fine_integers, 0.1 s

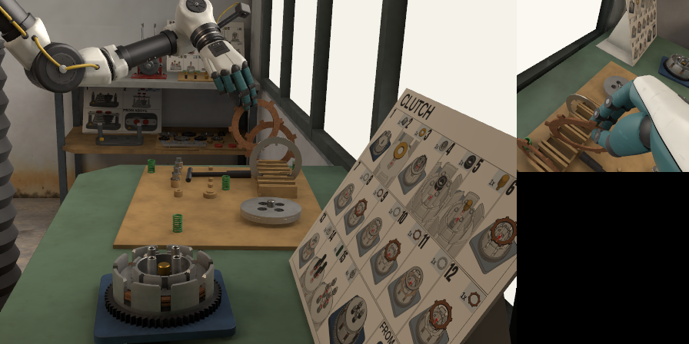R 546 -388 971, 34 -19 -92, -30 -95 9, 0, tips 14 39 124, 25 51 126, 6 52 126, -10 43 56, -22 42 51. Base. Camera -173 -1388 1175, 58 77 -28, 81 -59 4
54592,-38771,97078,29137,-4249,5563,0,1444,3925,12435,2452,5149,12555,593,5235,12566,-999,4342,5571,-2205,4236,5086,0,0,0

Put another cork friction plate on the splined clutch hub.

52195,-39739,97408,30083,-1446,3273,15,1667,5795,11691,2127,4264,12181,522,4320,12076,-1011,4364,5557,-2169,4236,5077,5,8,2
